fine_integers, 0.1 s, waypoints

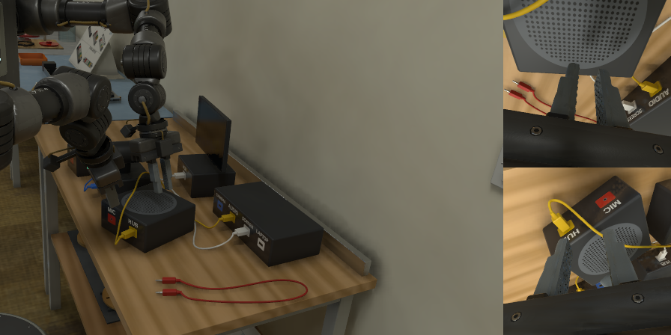R 454 -122 140, 8 45 -89, -61 73 31, 33. L 548 -20 126, 24 -13 -96, 69 72 7, 18. Base. Camera 739 -1082 635, 1 93 -38, 99 4 12
45425,-12241,13962,-8936,27125,6040,3284,54805,-1966,12613,10724,26568,-442,1800,0,0,0

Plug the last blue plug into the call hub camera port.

46837,-5882,14476,-8679,27195,8214,3284,53629,4297,12507,12994,25920,-146,1800,-5,0,-4
